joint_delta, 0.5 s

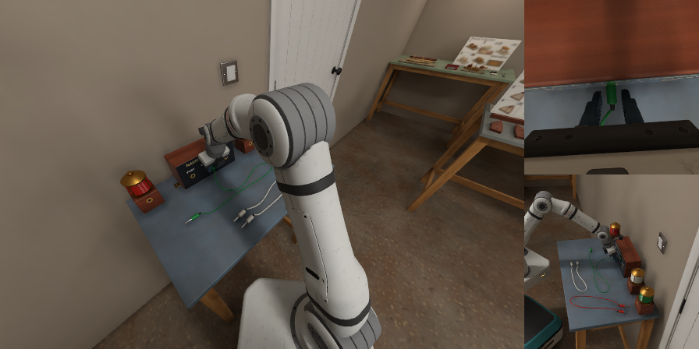R joints -38 27 97 9 32 -18, 544 406 58, 26 31 -91, 76 -65 0, 29. Torso joints 380. Base. Camera 5 156 564, 71 5 -70, 7 -100 0

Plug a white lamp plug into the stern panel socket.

R508460520524526443500 B500500500
